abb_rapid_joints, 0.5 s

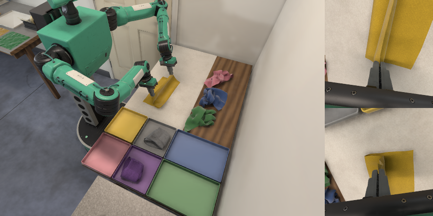R joints 91 14 -107 113 -113 78 17, 489 28 97, 29 -1 -96, -96 5 -29, 2. L joints 81 62 -98 124 62 -71 -26, 514 275 87, 28 -2 -96, -96 5 -28, 2. Torso joints 616. Base. Camera 894 -695 1013, -26 56 -79, 91 42 0
T_ROB_R: MoveAbsJ [91.1,13.8,-106.5,112.7,-112.6,78.4,16.7], vmax, fine, tool0;
T_ROB_R: g_MoveTo 1.7;
T_ROB_L: MoveAbsJ [81.4,61.9,-98.4,124.1,62.5,-71.3,-25.7], vmax, fine, tool0;
T_ROB_L: g_MoveTo 1.8;
Set_torso [616.0];
Set_base [0.0,0.0,0.0];

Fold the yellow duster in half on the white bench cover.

T_ROB_R: MoveAbsJ [87.4,10.0,-112.2,117.1,-124.8,81.0,28.2], vmax, fine, tool0;
T_ROB_R: g_MoveTo 0.0;
T_ROB_L: MoveAbsJ [76.2,65.0,-102.0,130.0,46.6,-67.0,-17.6], vmax, fine, tool0;
T_ROB_L: g_MoveTo 0.0;
Set_base [0.0,-0.1,0.0];
